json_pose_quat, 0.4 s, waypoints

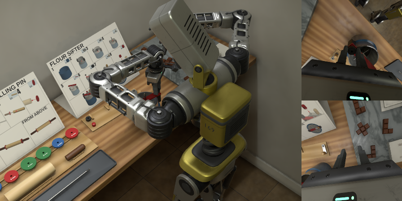R 465 -251 190, 34 -3 -94, -7 -100 0, 36. L 341 -49 150, 0 0 -100, -43 90 0, 25. Base. Camera -673 900 1475, 53 -47 -71, -71 -71 -6
{"right": {"position": [0.465, -0.251, 0.190], "rotation": [0.007, 0.984, -0.037, 0.173], "gripper": 0.036}, "left": {"position": [0.341, -0.049, 0.150], "rotation": [0.000, 0.222, -0.975, -0.001], "gripper": 0.025}, "base": [0.000, 0.000, 0.000]}

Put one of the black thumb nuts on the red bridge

{"right": {"position": [0.465, -0.251, 0.191]}, "left": {"position": [0.341, -0.049, 0.149], "rotation": [0.003, -0.194, -0.981, 0.001], "gripper": 0.000}}
